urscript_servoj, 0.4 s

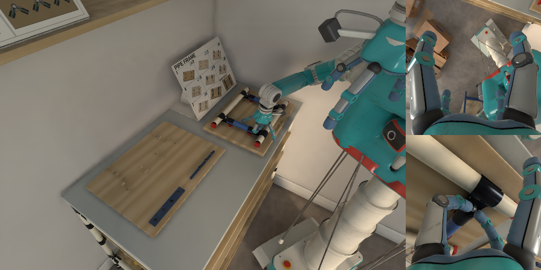R joints -36 45 14 131 44 -92 -11, 168 -480 849, 3 -6 -100, 93 36 1, 9, tips 0 -11 112, 86 0 116, 0 11 112, -87 0 116. L joints 132 19 -76 41 -57 115 -31, 417 -18 1390, 0 0 -100, 0 -100 0, 126, tips 0 73 123, 73 0 123, 0 -73 123, -73 0 123. Torso joints 524. Base. Camera 770 129 1616, -33 -64 -70, -89 45 0
servoj([-0.6220, 0.7849, 0.2419, 2.2935, 0.7661, -1.6114, -0.1910]) # right
rq_move(237) # right
set_thumb([0.000, -0.011, 0.112]) # right
set_index([0.086, 0.000, 0.116]) # right
set_middle([0.000, 0.011, 0.112]) # right
set_ring([-0.087, 0.000, 0.116]) # right
servoj([2.3034, 0.3237, -1.3267, 0.7233, -0.9892, 2.0010, -0.5350]) # left
rq_move(0) # left
set_thumb([0.000, 0.073, 0.123]) # left
set_index([0.073, 0.000, 0.123]) # left
set_middle([0.000, -0.073, 0.123]) # left
set_ring([-0.073, 0.000, 0.123]) # left
set_torso([0.524])
set_base([0.000, 0.000, 0.0000])

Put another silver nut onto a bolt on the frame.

rq_move(223) # right
set_thumb([0.000, -0.014, 0.111]) # right
set_index([0.095, 0.000, 0.110]) # right
set_middle([0.000, 0.015, 0.111]) # right
set_ring([-0.095, 0.000, 0.109]) # right
set_base([0.000, 0.000, -0.0003])
